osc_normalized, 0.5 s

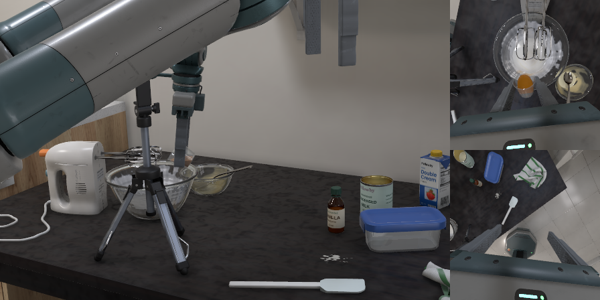R 665 27 461, 0 0 -100, 0 -100 0, 128. L 520 611 147, -13 3 -99, 28 96 0, 52. Camera 250 -1012 620, 22 94 -27, 97 -24 -4

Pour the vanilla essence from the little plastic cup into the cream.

[0.000, 0.000, 0.000, 0.000, 0.000, 0.000, -1.00, -0.002, -0.001, 0.018, -0.047, -0.153, -0.005, 0.22]
